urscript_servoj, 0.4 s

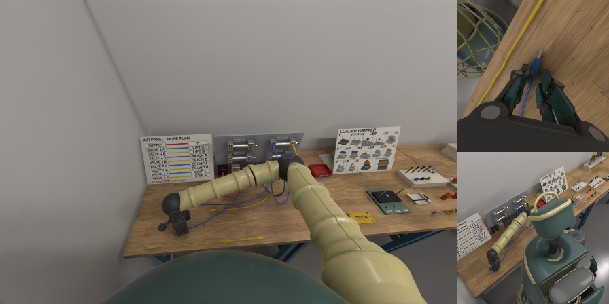R joints 73 1 74 112 -112 -79 -5, 395 259 33, -3 5 -100, 87 49 0, 24. Torso joints 758. Head 6 43. Camera 133 8 811, 73 7 -68, 10 -100 0
servoj([1.2717, 0.0254, 1.2994, 1.9488, -1.9484, -1.3726, -0.0920])
rq_move(201)
set_torso([0.758])
set_head([0.0985, 0.7508])

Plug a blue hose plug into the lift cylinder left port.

servoj([1.2669, 0.0241, 1.2878, 1.9425, -1.9568, -1.3625, -0.0918])
set_head([0.0964, 0.7492])
